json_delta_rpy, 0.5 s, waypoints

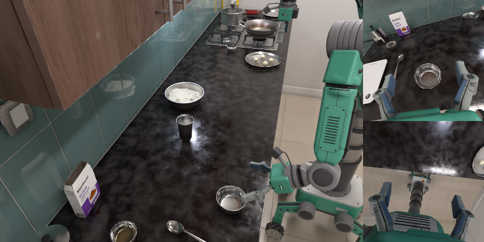R 401 5 1190, 0 0 -100, 0 -100 0, 116. L 355 690 999, 88 8 -47, 8 -100 -1, 116. Base. Camera 265 1264 1669, 37 -70 -61, -90 -43 -5

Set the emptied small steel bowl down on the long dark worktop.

{"done": true}
